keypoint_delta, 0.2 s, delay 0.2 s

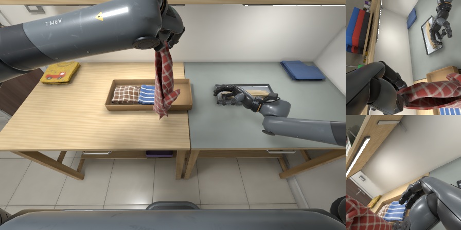R 196 466 428, -97 21 -8, -8 0 100, 36, tips 17 20 123, 26 73 124, 6 73 124, -13 40 67. L -32 238 428, -34 85 41, -80 -4 -59, 0, tips 17 -44 121, 25 -58 125, 6 -53 123, -14 -43 56. Base. Head 0 54. Camera 652, 0 81 58, 100 0 0

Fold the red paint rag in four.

R500500500500500495500500504t500500500i500500500m500500500r500500500 L500499500500501499500501499t504472484i498519491m500513492r500500500 B500500500
